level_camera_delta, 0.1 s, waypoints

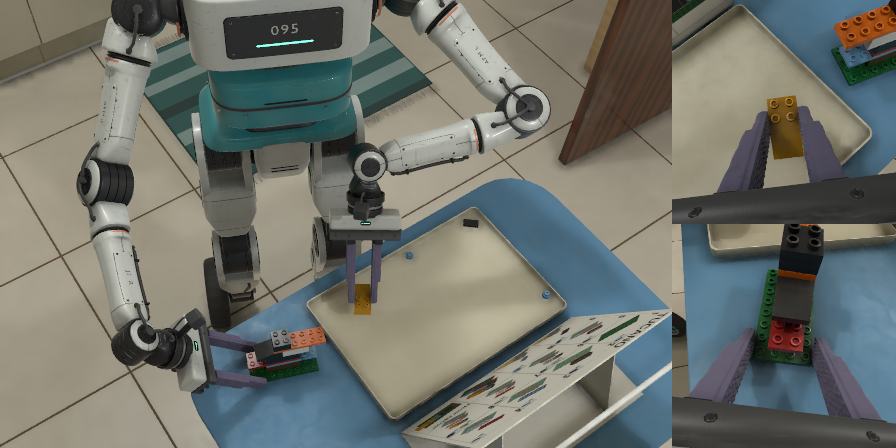R -113 1445 683, 71 68 18, 24 0 -97, 62. L 87 1388 802, 0 81 -59, -100 0 -1, 30. Base. Camera 1462, 2 82 57, 100 -3 0

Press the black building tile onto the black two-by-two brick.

R500503501500500500490 L487487486500526500470 B500500500
